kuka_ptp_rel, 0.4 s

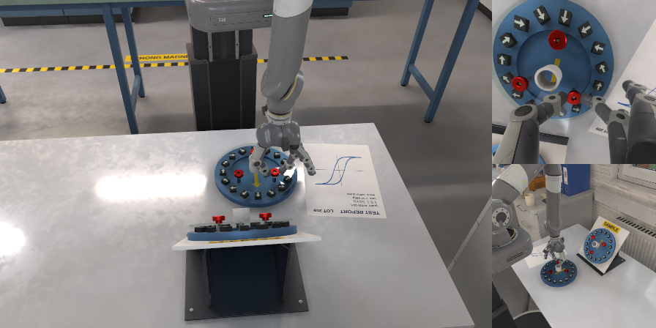R joints -10 56 2 132 14 -10 -91, 378 69 797, 0 0 -100, -7 100 0, 21, tips 0 -23 175, 30 95 176, 0 21 178, -30 98 175. Torso joints 901. Base. Camera 1176 -184 1600, -71 15 -69, 20 98 1

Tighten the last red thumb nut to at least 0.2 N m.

PTP_REL {A1 -0.03, A2 -0.19, A3 -0.01, A4 0.10, A5 -0.02, A6 0.10, A7 -0.01}
GRIP(22.8)
SET_thumb({thumb_x 0.0, thumb_y -10.5, thumb_z 3.1})
SET_middle({middle_x 0.0, middle_y 15.3, middle_z 5.2})
